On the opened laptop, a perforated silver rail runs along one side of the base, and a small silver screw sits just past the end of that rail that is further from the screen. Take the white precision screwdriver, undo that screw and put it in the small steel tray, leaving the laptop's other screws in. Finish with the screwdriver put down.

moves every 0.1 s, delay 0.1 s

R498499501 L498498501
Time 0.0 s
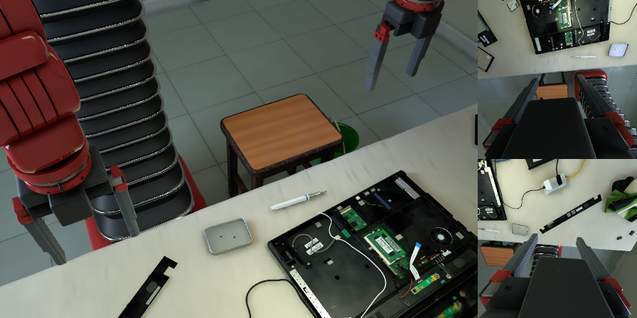C549 R455617315500600500409500458080e423555353 L566617397500600500410500457080e536547437

R499502501 L499501501
R499508501e501506499 L499507501e500508497
R499517501e501516499 L499517500e500518497
R499527501e501525499 L498526500e500528497
R499533500e501531499 L498533500e500533497
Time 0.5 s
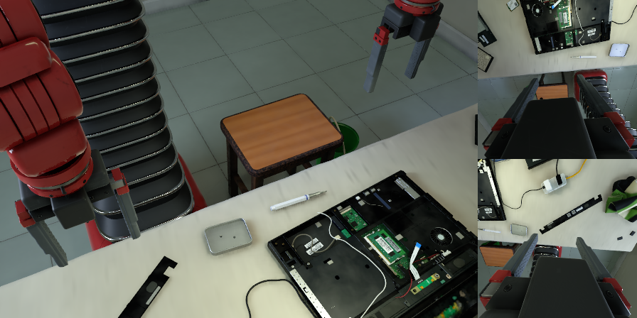C549 R455620316500600500409500458080e423560353 L566620397500600500410500457080e536551437

R499537500e501534499 L498536500e500535498
R498536501e500534499 L499535501e500534498
R498532501e500531499 L499531501e500533498
R498525501e500525499 L499524501e501529498
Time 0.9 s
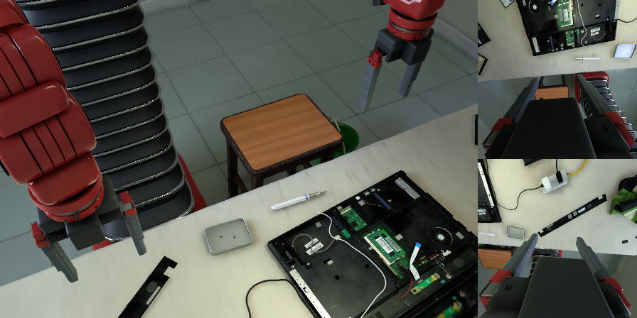C549 R455631315500600500409500458080e423571353 L566631397500600500410500457080e536562437

R498515501 L498515501
R499507501
hold
hold
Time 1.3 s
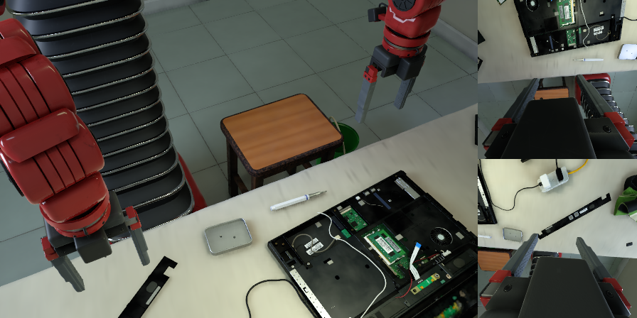C549 R455636315500600500409500458080e423575353 L566636397500600500410500457080e536567437

hold
hold
R509503504500504498460e502497500
R520506508500508496460e505493501 Le500501497
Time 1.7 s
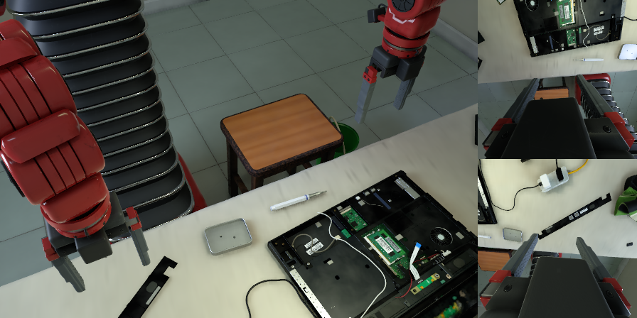C549 R455637315500600500409500458079e424575353 L566637397500600500410500457080e536567437

R536510515501515493460 L499499501
R548514521502520491466
R557516526503524489500e518503510
R561518530504525488500
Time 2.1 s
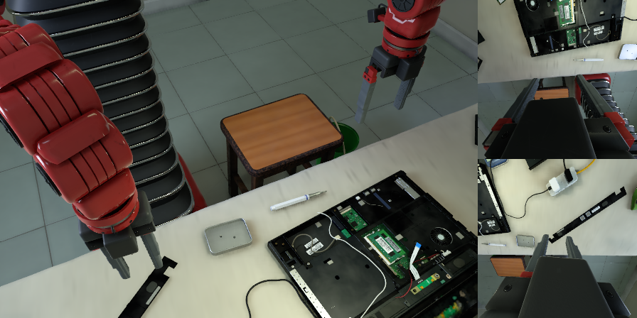C549 R469641320508600501404508475030e428576355 L566637397500600500410500457080e536567437

R560519534506527488500
R560519537507527488500
R559520539508527488500
R557522541510527488500
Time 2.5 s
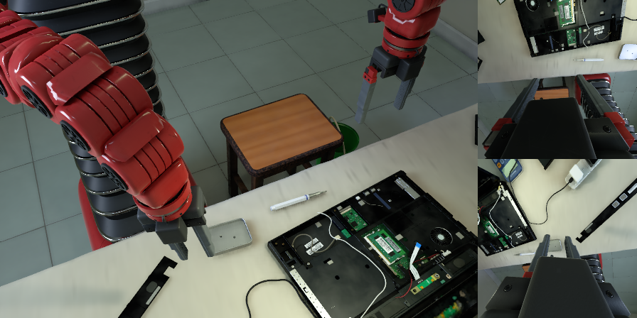C549 R487647331520598504402520504030e435580360 L566637397500600500410500457080e536567437

R555524543511527489500
R553524544512528489500
R551526547514528490500e518533522
R548527549515528491500
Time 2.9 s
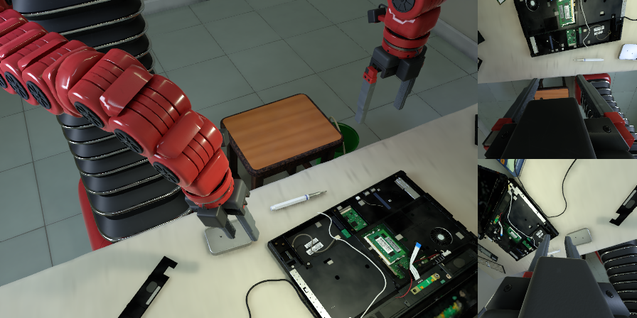C549 R504655344532594508410527534030e441591366 L566637397500600500410500457080e536567437

R547527549516527491500
R544529551517527492500
R542530553518527492500
R540530553519527493500
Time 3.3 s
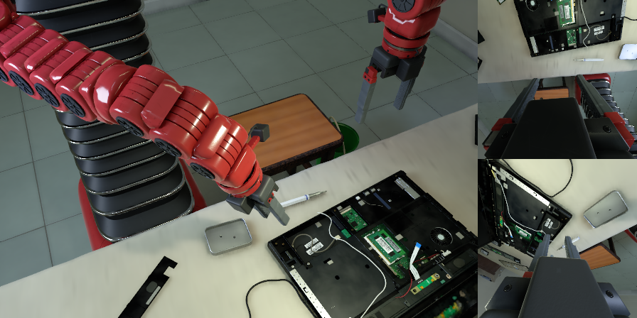C549 R519664358542590513426525563030e446600374 L566637397500600500410500457080e536567437

R537532554520528494500
R535532554520527495500
R531530550520525496500
R526527546518522496500
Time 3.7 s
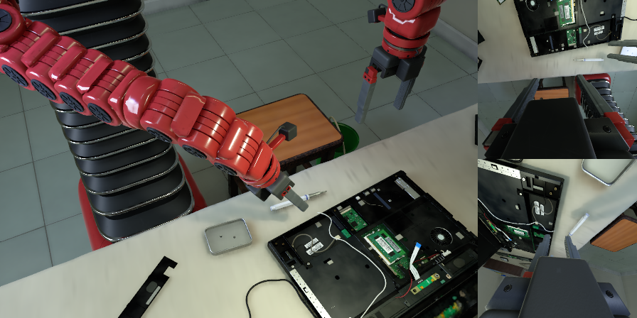C549 R531674375551584519448513585030e450610382 L566637397500600500410500457080e536567437

R519522536515518497500
R513516528512514498500
R508509517507509498500
R504504510
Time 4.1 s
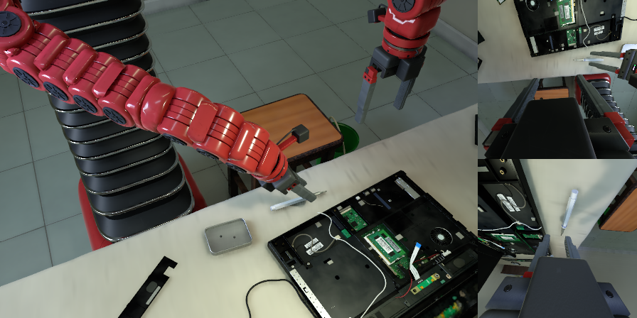C549 R536681384557580521464501593030e451616387 L566637397500600500410500457080e536567437

hold
hold
hold
hold
hold
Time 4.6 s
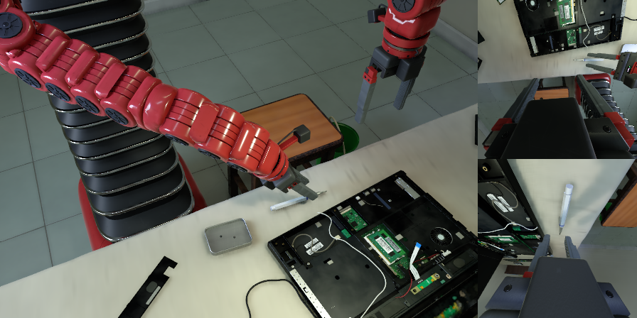C549 R537681385558579521465500594030e451617388 L566637397500600500410500457080e536567437

R497498501
R496497501
hold
hold
hold
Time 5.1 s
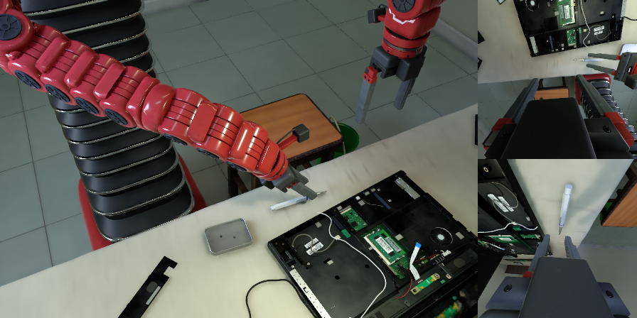C549 R536681385558579521465500594030e450617389 L566637397500600500410500457080e536567437

hold
R499506504
R499514506501501500500
R499522508
R499525506
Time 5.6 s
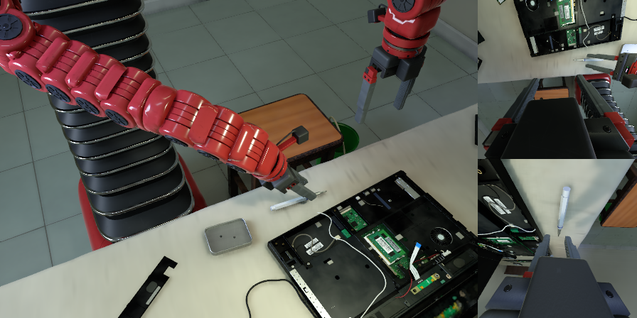C549 R536685386557579522465499594030e451619389 L566637397500600500410500457080e536567437

R499520504
R498515502
hold
hold
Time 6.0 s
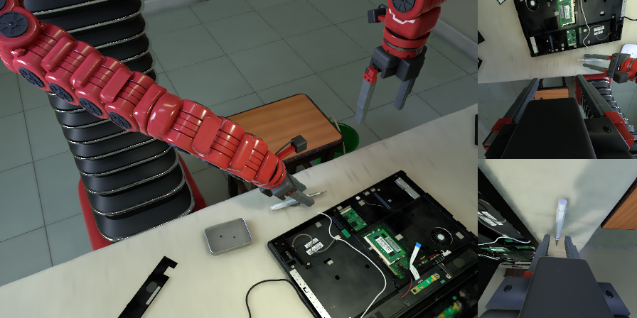C549 R536690387558579522466499594030e452621389 L566637397500600500410500457080e536567437

R499500501
hold
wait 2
R498498501500501500470
hold
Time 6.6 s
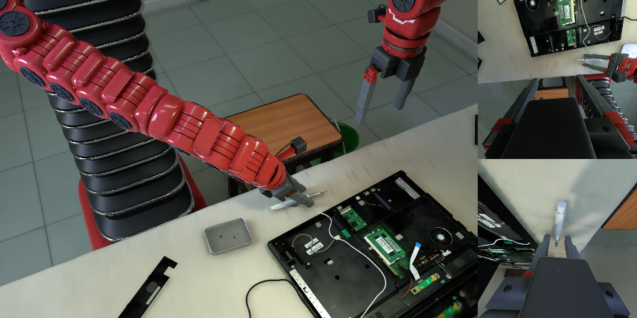C549 R536691387558579521466499594030e452621389 L566637397500600500410500457080e536567437

hold
hold
hold
hold
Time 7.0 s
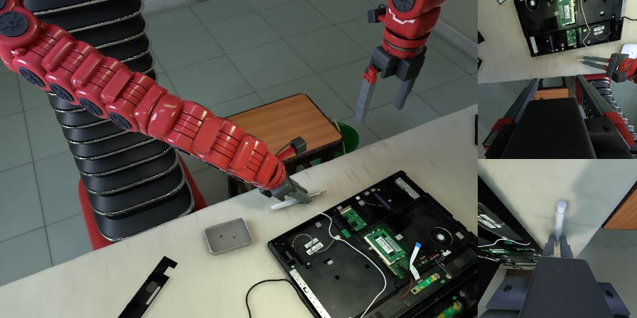C549 R536691387558579521467499594011e452621389 L566637397500600500410500457080e536567437

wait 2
R498487501500499499500 L498498500500500500460
R498476499498498499500 L498498500500500500460
R496467494494492496500 L498498500500500500460
R492466487488485493500 L498498501500500499460
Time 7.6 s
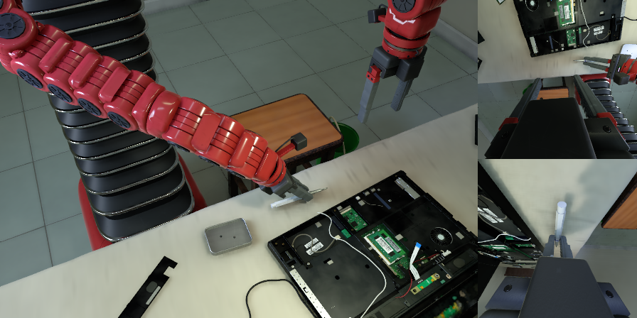C549 R536686387558579520465502594011e450619389 L566637397500600500410500457053e536567436

R490470482483478490500 L499499501500500499467
R489474478479474488500
R488479476476472488500
R488482476475472487500
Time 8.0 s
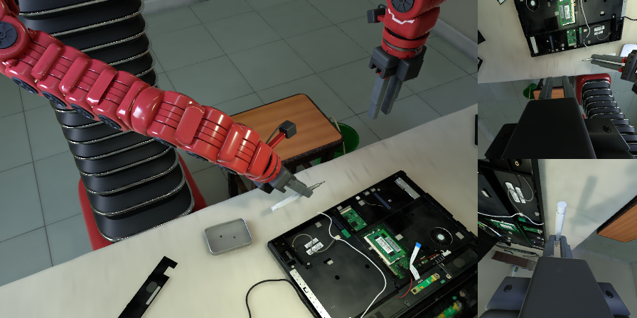C549 R533678381562576520445524580011e446621389 L566637397500600500410500457020e536567437

R488482475474472487500
R488483475474473487500
R487484475473474487500
R487485474472474488500
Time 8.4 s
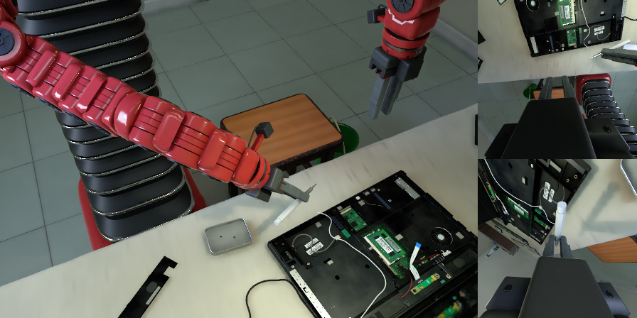C549 R530673373566573517431551551011e442623387 L566637397500600500410500457020e536567437

R486486474472474488500
R487486473471475488500 L498499500
R486487472471476488500 L498503493498498499500e500508495
R485489473470476489500e486505490 L497508484497496498500e498517491
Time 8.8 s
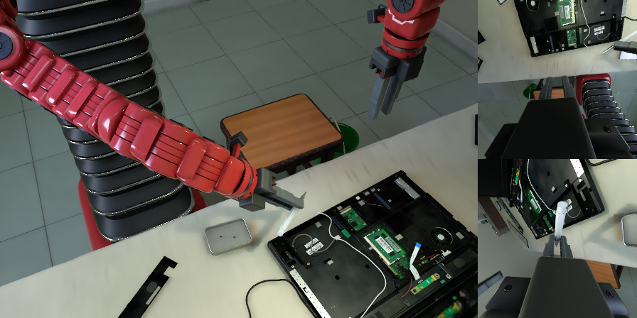C549 R526669364571569514430570513011e438625385 L566637397501600500410500457020e535567436

R484491473469477489500e486506490 L496516471494492497500
R484490472468478490500 L495523461493489495500
R483491471468478490500 L495527454491487494500
R483492471467479490500 L494529451491487493500
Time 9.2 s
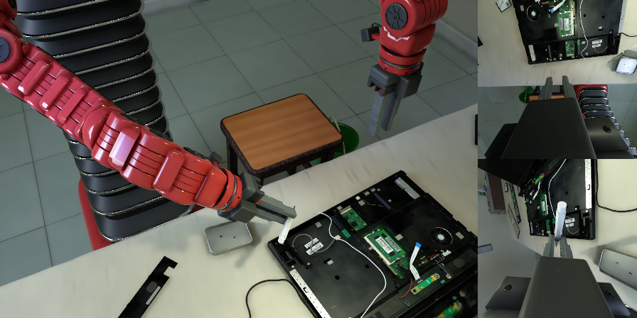C549 R521666355576564509441574467011e433627383 L565644384505600493415501447020e533574431

R482493471467479491500 L494529449490486493500
R482494471466480492500 L494530449490486492500
R481495471466481492500 L490530451491488493500
R480496470465482493500 L484532456493490495500
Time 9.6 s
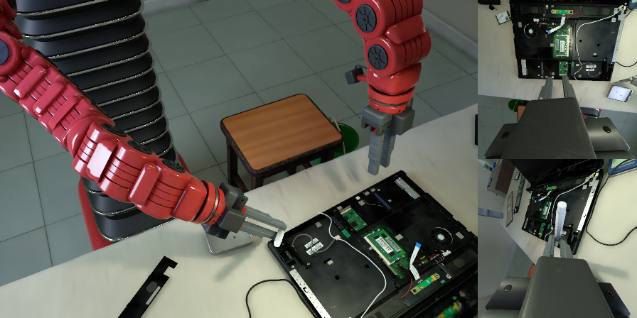C549 R516664347580561504456563436011e428630381 L563653371512598486423501437020e529578423

R479497470465483493500e488508494 L473531467497495498500e482523473
R478497470464483494500 L462532479502501502500
R477498470464484495500 L453533489506505505500
R476498470464485496500 L450532493508507506500
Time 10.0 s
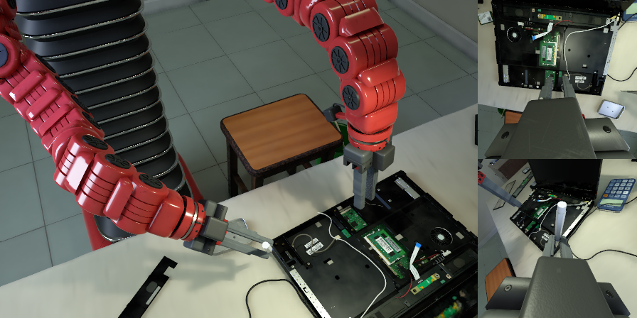C549 R509664336583555496475531408011e423633379 L552665362511599487423500436020e523585415

R477498471465486497500 L448533495509508507500
R478498472468488497500 L448533495509508507500
R482497477473490498500 L450535496508508507500
R485498482479493498500 L456536496507507506500
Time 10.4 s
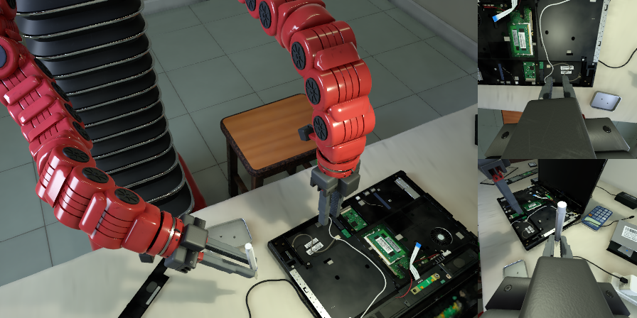C549 R503664329585551490487503401011e417637377 L538674360504600495419500442020e517590408

R490498490486495499500 L469537498505505504500
L481536499
L491530501
L496522501
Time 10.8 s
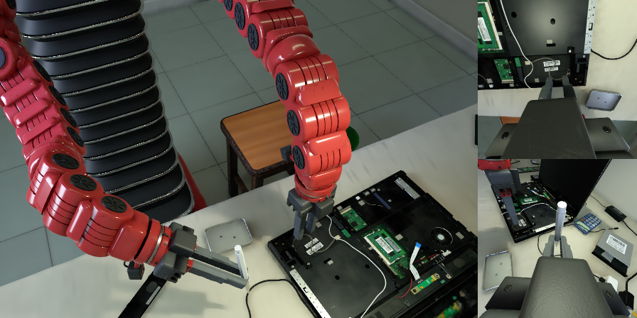C549 R501664326586549488491491401011e415638376 L531686359500600500416500445020e514598403

L499512501
hold
hold
hold
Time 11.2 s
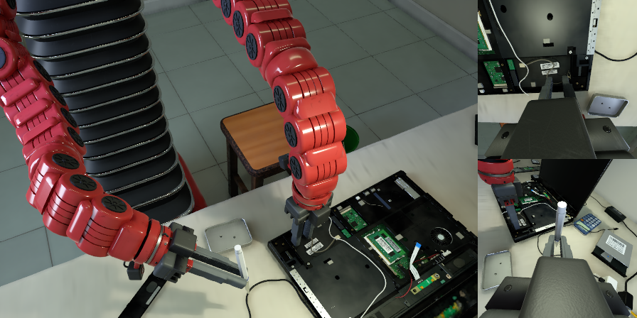C549 R501664326586549488491491401011e415638376 L531689359500600500416500445020e514600402

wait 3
L498498501
L498497501
R500499500
hold
hold
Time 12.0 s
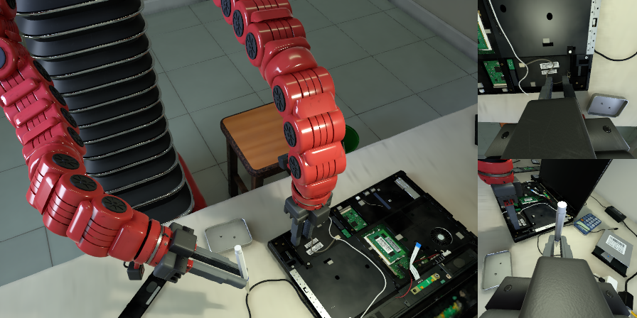C549 R501664326586549488491491401011e415638376 L530689359500600500416500445020e513599403

L499498501
R499498501
hold
L497498504
L494498510
L492498516
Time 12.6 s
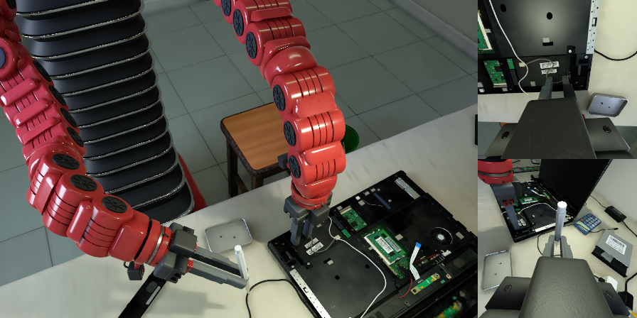C549 R501664326586549488491491401011e415638376 L529689361500600500416500445020e514599403

L490498519
L490498520
L488499522
L488499522e498492509
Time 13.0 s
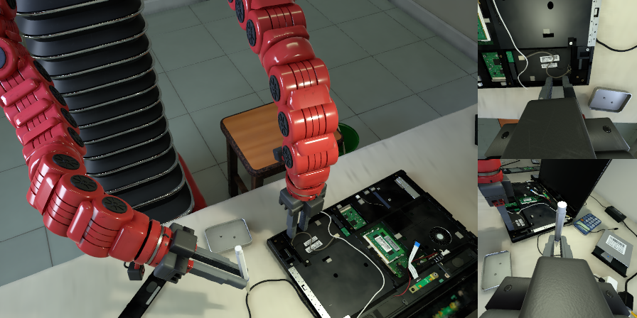C549 R501664326586549488491491401011e415638376 L528689365501600499416500446020e513595408

Le498493505
hold
hold
hold
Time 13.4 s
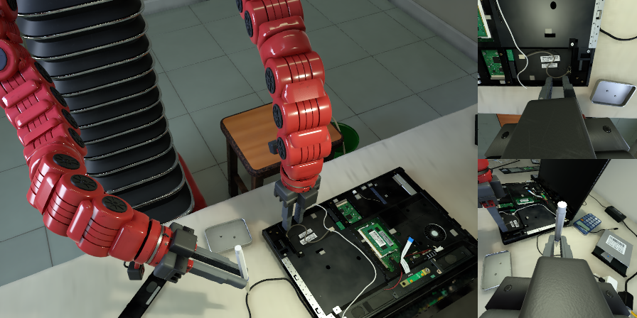C549 R501664326586549488491491401011e416638376 L526689369501600499416500445020e513592410

hold
hold
L498489499501500501505
L499478495
L498462490500502500500
